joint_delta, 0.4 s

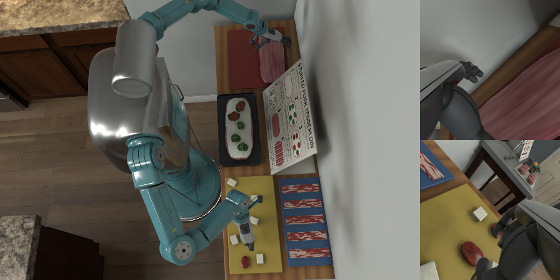R joints 16 65 -47 111 25 -96 130, 324 -457 918, 0 0 -100, 6 -100 0, 27, tips 16 18 106, 16 76 108, 6 44 75. L joints 78 48 -116 59 93 -17 12, 578 408 931, 0 0 -100, -99 10 0, 96, tips 15 32 111, 21 -125 112, 4 -125 113. Torso joints 452. Base. Camera 288 -636 2367, -4 39 -92, 99 -11 -9

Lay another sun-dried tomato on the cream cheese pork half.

R496496501484498510502501t500500501i500500500m500500499 Lt499501499m500500500 B500500500
